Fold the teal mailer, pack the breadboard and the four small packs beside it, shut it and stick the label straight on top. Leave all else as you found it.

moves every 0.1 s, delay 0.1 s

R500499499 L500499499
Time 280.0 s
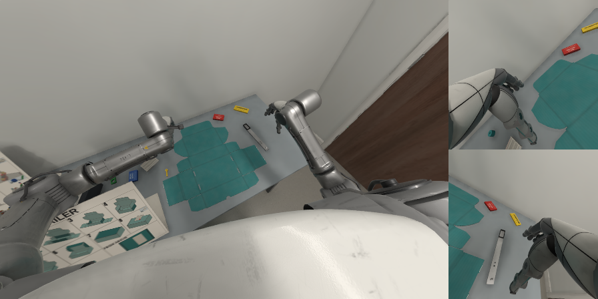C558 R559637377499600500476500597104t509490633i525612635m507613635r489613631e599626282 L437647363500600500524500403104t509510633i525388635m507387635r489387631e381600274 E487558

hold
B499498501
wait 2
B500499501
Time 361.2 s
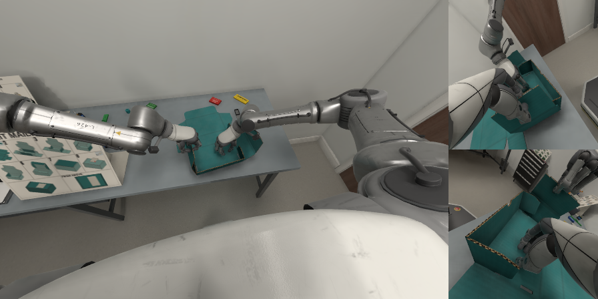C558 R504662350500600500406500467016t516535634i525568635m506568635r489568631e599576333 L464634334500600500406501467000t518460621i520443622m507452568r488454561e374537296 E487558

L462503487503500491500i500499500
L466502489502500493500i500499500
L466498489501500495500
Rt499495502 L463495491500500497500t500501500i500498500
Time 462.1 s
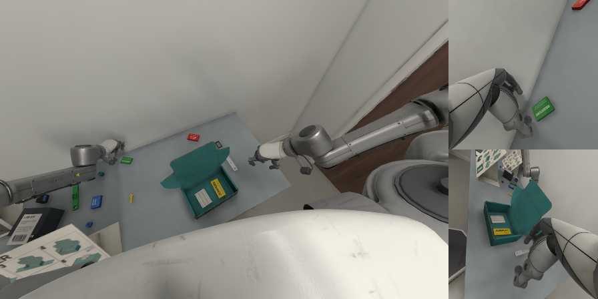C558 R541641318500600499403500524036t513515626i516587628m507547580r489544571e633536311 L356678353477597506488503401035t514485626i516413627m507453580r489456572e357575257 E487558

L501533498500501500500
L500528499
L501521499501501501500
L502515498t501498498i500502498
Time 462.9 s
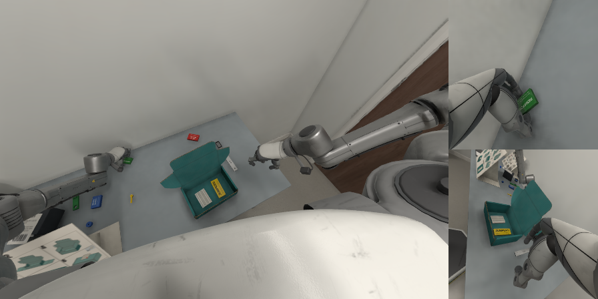C558 R540641318500600499403500524036t513515626i516587628m507547580r489544571e632536312 L356695353476597506486503401031t514483623i516418625m507453580r489456572e365592258 E487558

Lt501485498i502513497r500500497
Lt501484497i502514495m500500497r500500497
Lt501487497i502511496m500500497r500500497
Lt501486497i502512496m500500497r500500497
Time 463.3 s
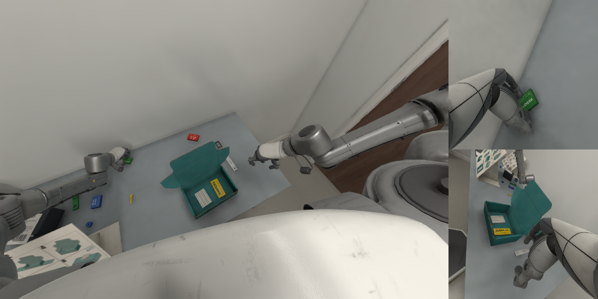C558 R540641318500600499403500524036t513515626i516587628m507547580r489544571e632536312 L356695353476597506486503401020t515476621i517425623m507453576r489456567e365592258 E487558

Lt501486498m500500497r500500497
Lt501486498m500500497r500499497
Lt501486498m500500497r500499497
Lt501487498m500500497r500499497
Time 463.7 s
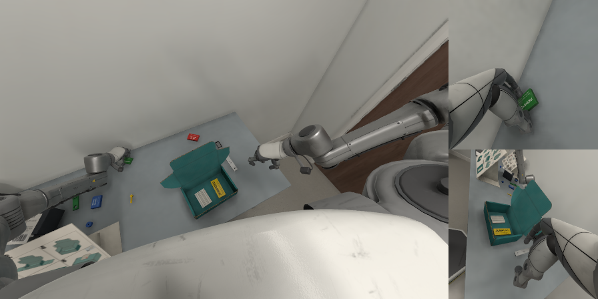C558 R540641318500600499403500524036t513515626i516587628m507547580r489544571e632536312 L356695353476597506486503401020t516475621i517425622m507453572r489456563e365592258 E487558

L501501499t501487498m500499497r500499498
L502498499t501487498
L502493499t501487498r500498499
L501488499t501487497m500499499
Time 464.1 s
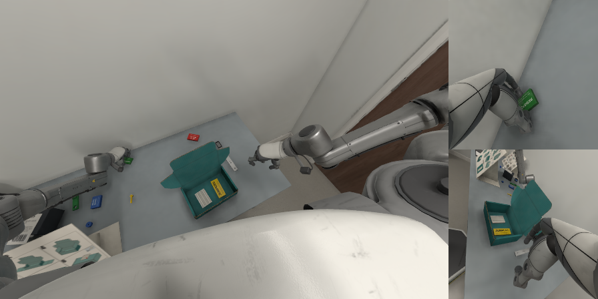C558 R540641318500600499403500524036t513515626i516587628m507547580r489544571e633536312 L357695353476597506486503401020t516475622i517425623m507452568r489454561e365592257 E487558

L500481499t500491499i501508498e491481504
L500475498t500495499i501504499
L499467499t500494499i501505499
L500459499t500492498i501507498
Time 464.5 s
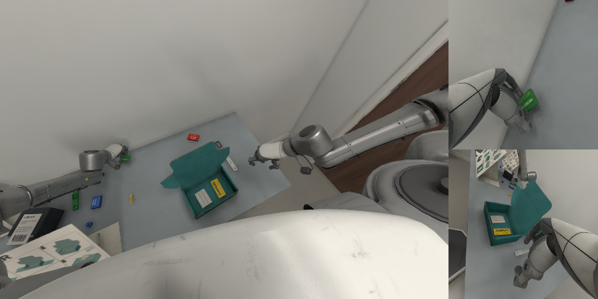C558 R541640318500600499403500524036t513515626i516587628m507547580r489544571e633536311 L357686353476597506486503401021t515475622i518424623m507451567r489453560e361585257 E487558

L500464499t500491498i501509497
L500481499t500489498i501510497
Lt501488497i502511496
Lt500492498i501507498
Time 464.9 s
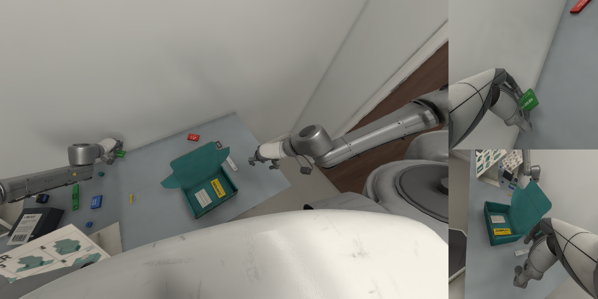C558 R540640318500600499403500524036t513515626i516587628m507547580r489544571e633536312 L356675353476597506486503401021t516475622i517424623m507451567r489453560e356572257 E487558

Lt500495499i501505499
L508494490500502500500t500495499
L522485474500507500500t500495499
L532480461500510500500t500494499
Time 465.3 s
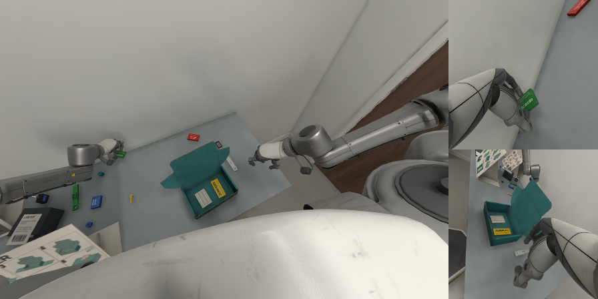C558 R541641318500600499403500524036t513515626i516587628m507547580r489544571e633536311 L359674350476597507484503401021t515475622i518424623m507451567r489453560e355571256 E487558

L537481457500511500500t500492499i501507498
L538486456500511499500t500491498i501509497e491486477
L538491457500510499500t500490498i501510497
L537495456499510499500t501488497i502511496
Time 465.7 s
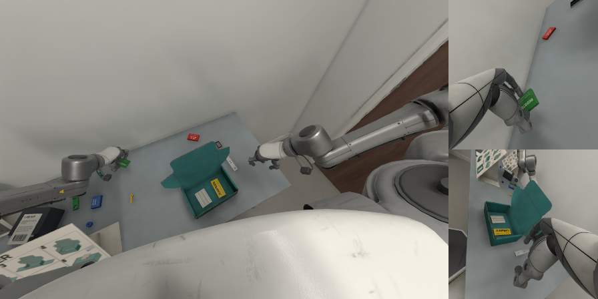C558 R541641318500600499403500524036t513515626i516587628m507547580r489544571e633536312 L374667333477597511469503405021t516475622i517424623m507451567r489453560e350564244 E487558

L538498456499511499500t501487497i502512496
L538499456499511499500t501487496
L539499456500510499500t501485496i502513496
L540499457500510500500t501485496e499502487
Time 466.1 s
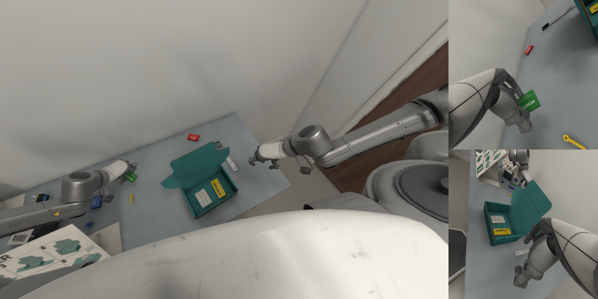C558 R540641318500600499403500524036t513515626i516587628m507547580r489544571e633536312 L390666315479597513455503411020t516474622i518426623m507451567r489453560e348562234 E487558

L540500458500510500500t501485496e500503491
L542500459499511499500t501485496
L544501460499511499500t501485495
L546501464500511499500t501485495
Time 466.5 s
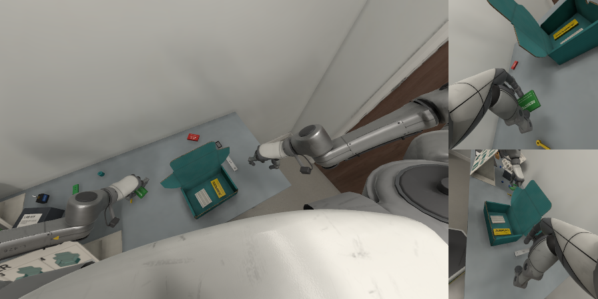C558 R540640318500600499403500524036t513515626i516587628m507547580r489544571e633536312 L408665298482597517442503419020t516474623i518426623m507451567r489453560e347564228 E487558

L548502468500511500500t501485495
L550502477499511500500t501485496e508523517
L553502489499511500500t501489497i501508498e511527528
L555503500499510499500t501491498i500507499e515531537
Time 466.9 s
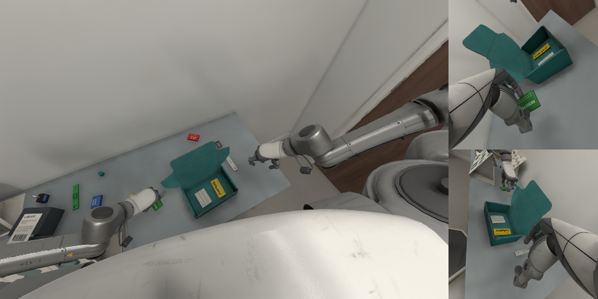C558 R540640318500600499403500524036t513515626i516587628m507547580r489544571e633536312 L428666288484597519430503429020t516474623i518426623m507451567r489453560e350572230 E487558

L556504508500509499500t501493498i500504500e520534543
L555504514500509500500t500492498i500506499e525532548
L554503517500509500500t501490497i501508497e529528550
L552503518500509500500t501489497i501510497
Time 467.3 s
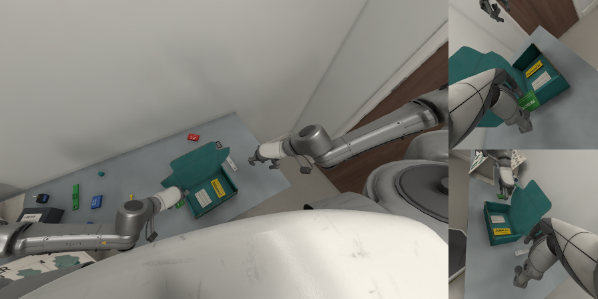C558 R540641318500600499403500524036t513515626i516587628m507547580r489544571e632536312 L452669292487597521421503439020t516474623i517425624m507451567r489453560e358586246 E487558

L550503519500508500500t501487496i502511496
L540512516500507500500t501486495i502512496
L525526510t501485495e523519517
L511537504500502499500t501485495e516520501
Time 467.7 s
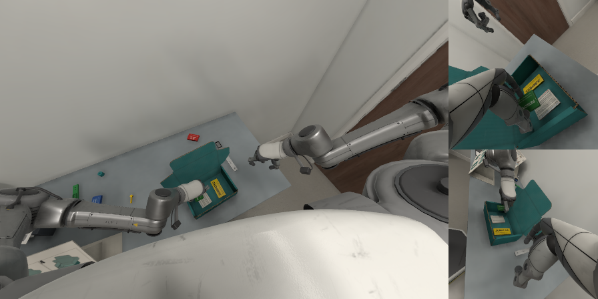C558 R540641318500600499403500524036t513515626i516587628m507547580r489544571e632536311 L470673299489597522415502448020t516474622i518426623m507451567r489453560e371596264 E487558

L502541499t501485496e512521490
L498537497t501485496e509519487
L498528498t501485495
L499517499t501485495
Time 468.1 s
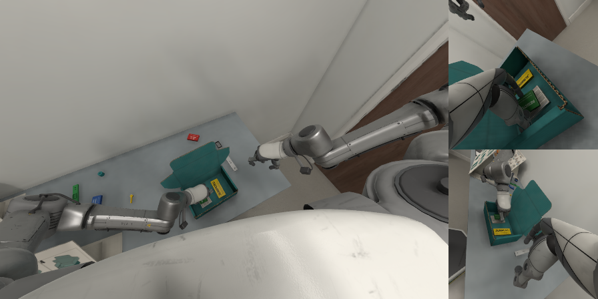C558 R540641318500600499403500524036t513515626i516587628m507547580r489544571e632536312 L472689300490597522414503449020t516474623i518426623m507451567r489453560e377604263 E487558

L499507499t501487496i501510497
Lt501486498i502512497
Lt501486498i502513496
Lt501486498
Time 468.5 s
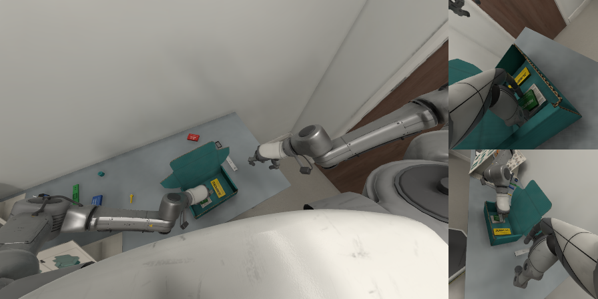C558 R540641318500600499403500524036t513515626i516587628m507547580r489544571e632536312 L472691300490597522414503449020t516474621i518425624m507451567r489453560e378606262 E487558

Lt500493499i500507498
L499502499t500501500i500501500
L499501499i500499500
L499500499t500501500
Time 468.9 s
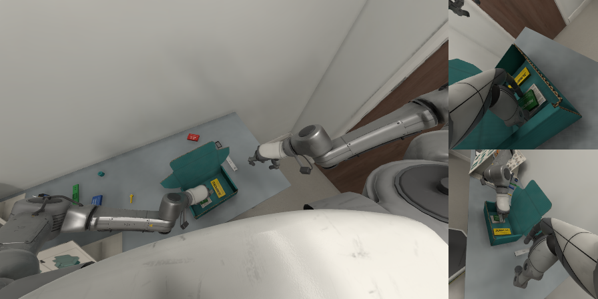C558 R540641318500600499403500524036t513515626i516587628m507547580r489544571e632536312 L472691300490597522414502449021t516475620i517424624m507451567r489453560e378606262 E487558

L498493498i500499500
L498483498t500501501i500499500
L499472498t499505501i499495500m500501502r500501502
L499463498t499507503i499492502m500501506r500502505e491480514
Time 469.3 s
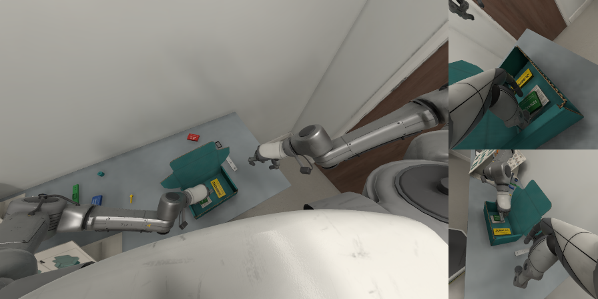C558 R540641318500600499403500524036t513515626i516587628m507547580r489544571e632536312 L472687300490597522414503449023t515476621i517422624m507451568r489453560e377605262 E487558

L494460497500498500500t499503501i499498500m500501506r500501506e487477511
L487464494499496499500t499504503i500497501m500500507r500501506
L475473488497492498500t499504503i500497502m500500506r500501505
L463482482496489497500t499503502m500501505r500502504
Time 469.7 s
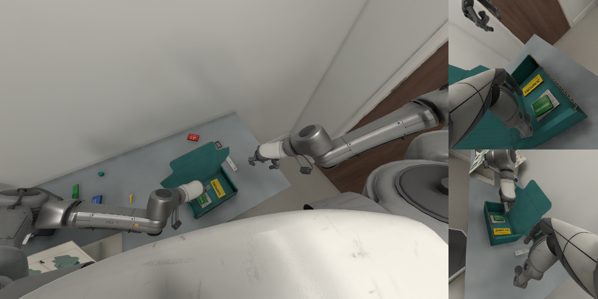C558 R540641318500600499403500524036t513515626i516587628m507547580r489544571e632536311 L468671298491597521416503445032t514482624i516416625m507452576r489455568e371596264 E487558

L455489479495486496500t500502502i500498502e468477458
L453492478495485495500t500501501e470474455
L452492478494485495500i500499502m500500501r500500501
L449492478494485496500t500501501i500499501
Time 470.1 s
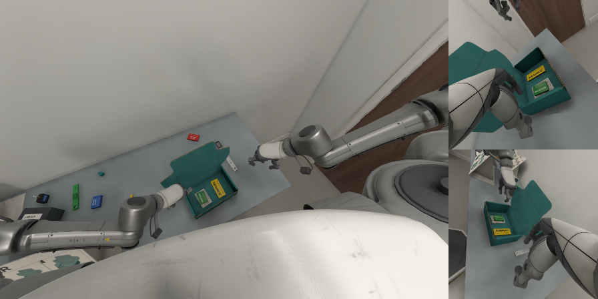C558 R540641318500600499403500524036t513515626i516587628m507547580r489544571e633536312 L451667290494599512429504429035t513485626i516413628m507453580r489457571e359587248 E487558

L449490480495485496500t500502501i500499501
L451489484495486496500
L455488491496487497500t500501501i500499501e487460471
L461486500497489498500
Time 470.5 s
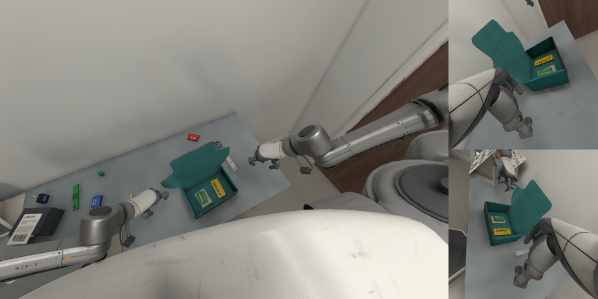C558 R540641318500600499403500524036t513515626i516587628m507547580r489544571e633536312 L430662282498600503446502416038t513487627i516412629m507453580r489457571e349572228 E487558

L469484509498492498500
L476484517499495499500
L483487524500496500500
L490491531
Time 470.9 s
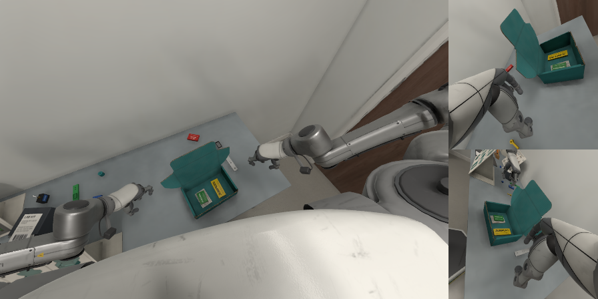C558 R540641318500600499403500524036t513515626i516587628m507547580r489544571e633536312 L418656287501600500455501411038t513487628i516411630m507453580r489457571e346558222 E487558

L498497538500498501500
L505504545
L511510549500499500500e508518546
L515514549e512521548
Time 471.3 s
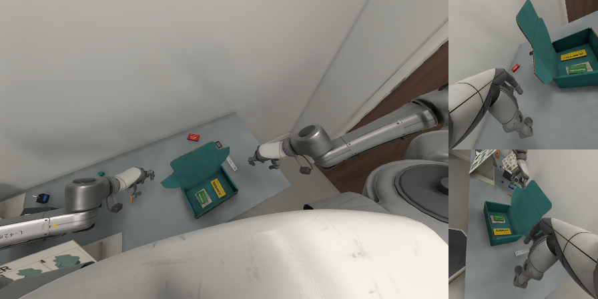C558 R540641318500600499403500524036t513515626i516587628m507547580r489544571e633536312 L417656304500600500457500410038t513487628i516411630m507453580r489457571e347559233 E487558

L516515547e515522546
L516515545e516519543
L516514544501499501500
L516513544
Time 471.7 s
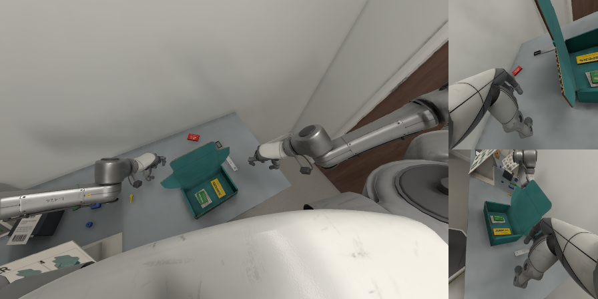C558 R540641318500600499403500524036t513515626i516587628m507547580r489544571e633536312 L424663325501600499458500409038t513487628i516411630m507453580r489457571e352567252 E487558

L516512545501498500500
L517512545502497500500
L517511545502496500500
L518509545501496500500e528512537
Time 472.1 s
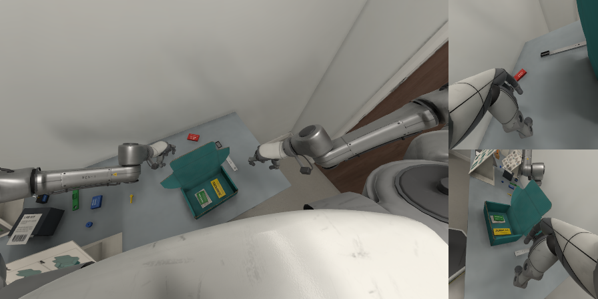C558 R540641318500600499403500524036t513515626i516587628m507547580r489544571e633536311 L431669344501600500461500408038t513487628i516411630m507453580r489457571e361574268 E487558

L519507545501495501500e531509538
L519506546501495501500e532511533
L518506546502494500500e534512531
L518507546502494500500
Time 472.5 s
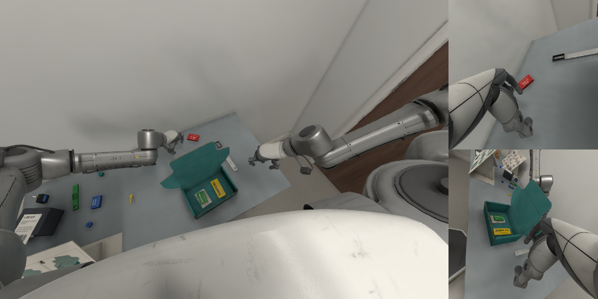C558 R540641318500600499403500524036t513515626i516587628m507547580r489544571e632536311 L438672364501600500467500406038t513487628i516411630m507453580r489457571e374579283 E487558

L518507546502494500500
L519507546501494500500
L519506546501494500500
L518506546502494501500
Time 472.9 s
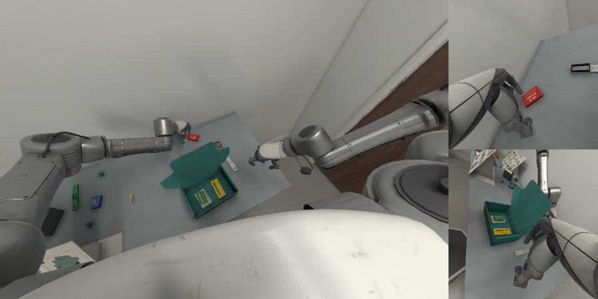C558 R540641318500600499403500524036t513515626i516587628m507547580r489544571e632536311 L446676384501600500475501403038t513487628i516411630m507453580r489457571e390582296 E487558

L514504535502495501500
L506501516
L500499502
hold
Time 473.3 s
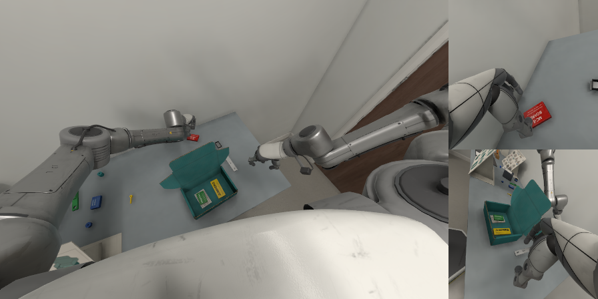C558 R540641317500600499403500524036t513515626i516587628m507547580r489544571e632536311 L451678396500600501481501402038t513487628i516411630m507453580r489457571e405585303 E487558

hold
hold
hold
L499499498
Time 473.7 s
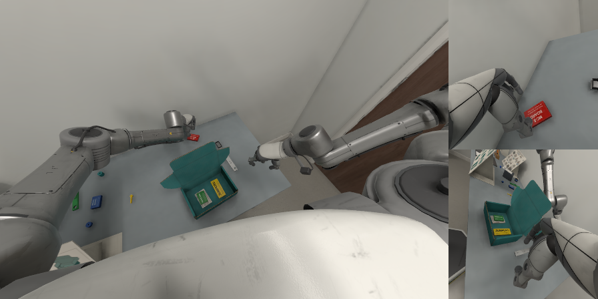C558 R540641318500600499403500524036t513515626i516587628m507547580r489544571e632536311 L451678397500600502481502402038t513487628i516411630m507453580r489457571e406585304 E487558

L499499497
hold
hold
hold
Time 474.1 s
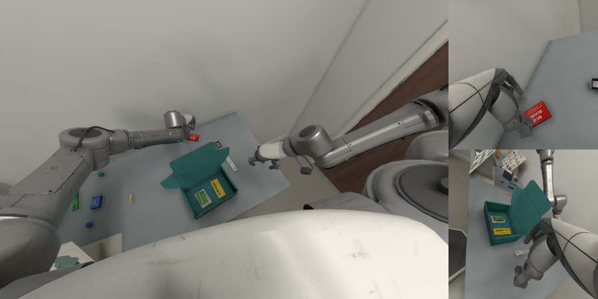C558 R540641318500600499403500524036t513515626i516587628m507547580r489544571e632536311 L451678396500600502481502402038t513487628i516411630m507453580r489457571e405585303 E487558

L498515497500499500500
L497529496500498500500e519521496
L498533495500498499500e522523495
L498526497501498500500e522520495
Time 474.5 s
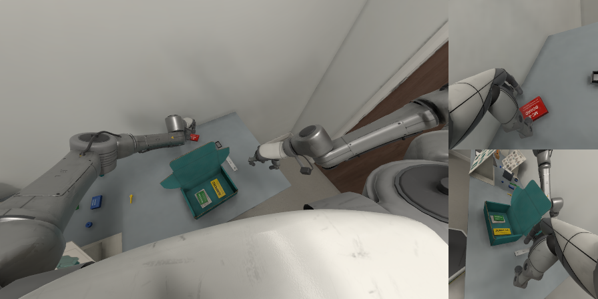C558 R540640318500600499403500524036t513515626i516587628m507547580r489544571e632536311 L450686396500600501482501402038t513487628i516411630m507453580r489457571e408590302 E487558

L498521497
L499515497t501498498i500501498
L500510497t501495495i500505495
L500508498t501495495i500505495
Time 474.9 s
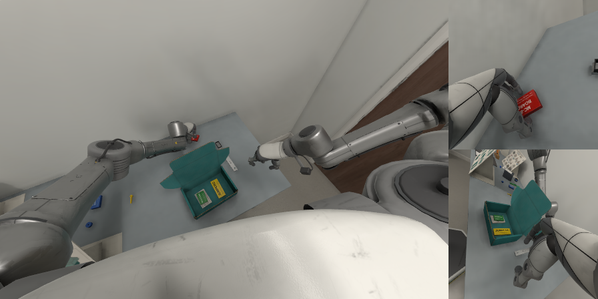C558 R540641318500600499403500524036t513515626i516587628m507547580r489544571e632536311 L450694395500600502484502401037t513487626i516413628m507453580r489457571e415596301 E487558

L500507499i500505496
L499506499t500498499i500505499
Li500505500
Lt501496500i501505500
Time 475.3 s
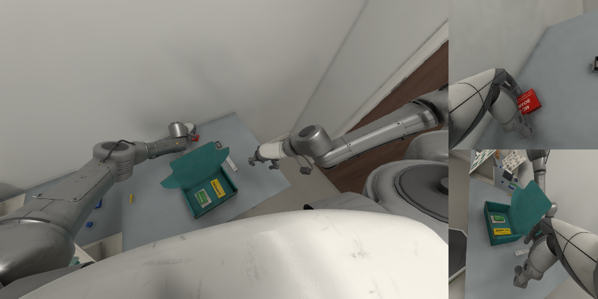C558 R540641318500600499403500524036t513515626i516587628m507547580r489544571e632536312 L450695396500600502484502401031t514483621i516418623m507453580r489457571e418598301 E487558

Lt501495501i501505500
L499504496t501494501i501505500
Lt500500501i500500501
L499504497t500496500i500504499m500500499r500500499
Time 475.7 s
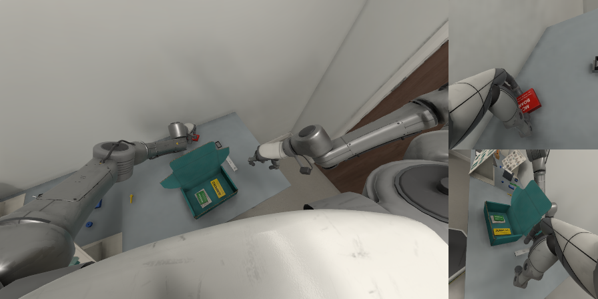C558 R540641318500600499403500524036t513515626i516587628m507547580r489544571e632536312 L450695396500600502484502401026t515480622i517422623m507453580r489457571e418598301 E487558

L499502497t500491499i501510497m500500497r500500497
L499498497t501486498i502513496m500500496r500500497
L500493497t501487498r500500497
L500487498t501486498i502513496m500500497r500500497
L499481498t501486498m500500497r500500497
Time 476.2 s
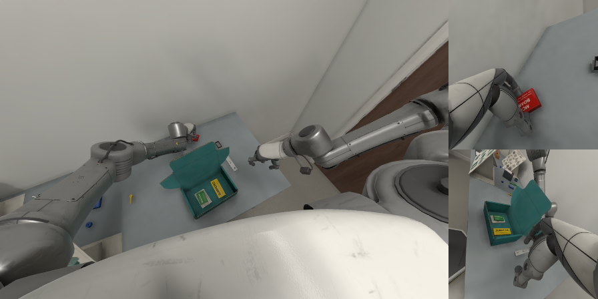C558 R540641318500600499403500524036t513515626i516587628m507547580r489544571e632536311 L450694395500600502484502401024t515479621i517423623m507453576r489457568e416597300 E487558

L499475498t501486498m500500497r500500497
L499468498t501486497m500500497r500499497
L499460498t501487497m500500497r500499497e477470508
L499465498t501487497m500500497r500499497
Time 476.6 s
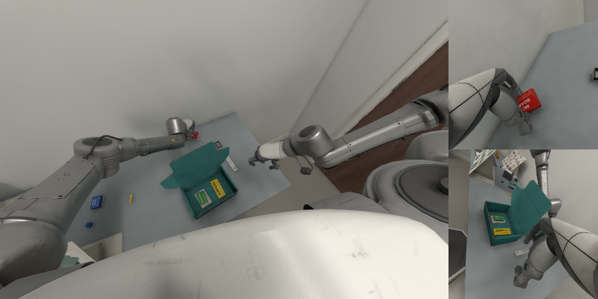C558 R540641318500600499403500524036t513515626i516587628m507547580r489544571e632536311 L450685395500600503484503401024t515478622i517423623m507453573r489456564e408592301 E487558

L499481498t500487497m500500497
L499495498t500487497m500499498r500499498
Lt500487497m500499498r500498499
Lt500487498m500499499
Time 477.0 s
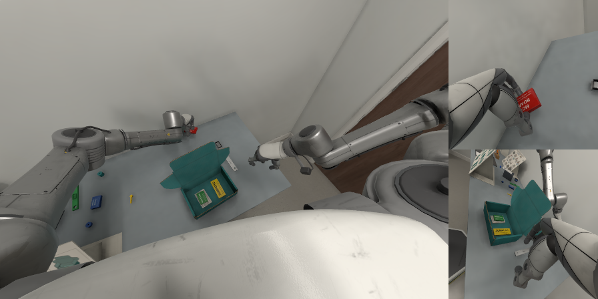C558 R540641318500600499403500524036t513515626i516587628m507547580r489544571e632536311 L450676395500600502484502401024t515478621i517423623m507453569r489455561e402584303 E487558

L495496488500502499500t500487498m500499499
L488492468500506500500t500487497
L481490452499509500500t500487497
L480490446499511500500t500487497e454486475
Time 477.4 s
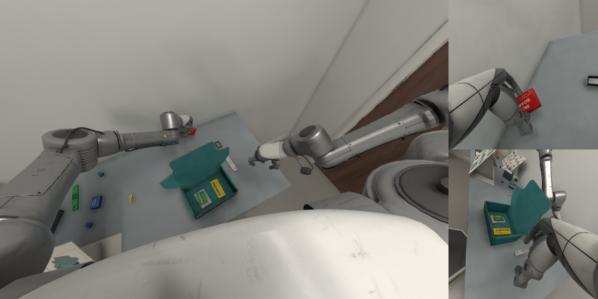C558 R540641317500600499403500524036t513515626i516587628m507547580r489544571e632536311 L447674389500600502480502402025t515478622i517423623m507451567r489453560e395583299 E487558

L480490446499511499500t500487497e458484475
L481491446499510499500t500487497e461484473
L481491447498510500500t500487497e464484471
L481490448498509500500t500487498e467483471
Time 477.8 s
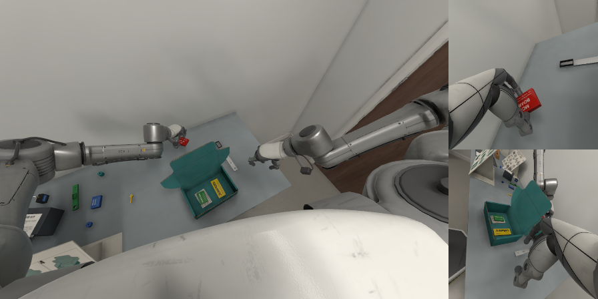C558 R541640318500600499403500524036t513515626i516587628m507547580r489544571e633536311 L440670368500600503466502406025t515478621i517423623m507451567r489453560e377578287 E487558

L481490449498507499500t500487498
L480489448499505499500t500487498
L480489448499503500500t500486497
L480489448t500486497
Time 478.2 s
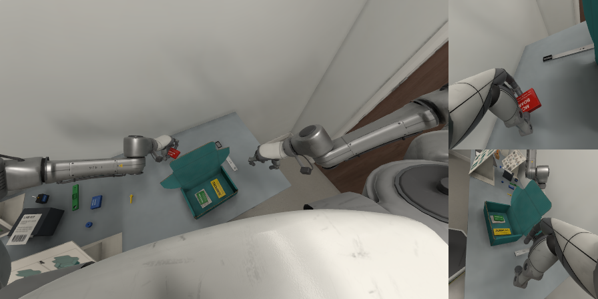C558 R540641318500600499403500524036t513515626i516587628m507547580r489544571e633536311 L432666347500600502456501410025t515478622i517423623m507451567r489453560e363572272 E487558

L481488449t500486497
L480487449499499499500t500487497e479483459
L480487449499497499500t500487497e482482459
L480488448499497500500t500487497
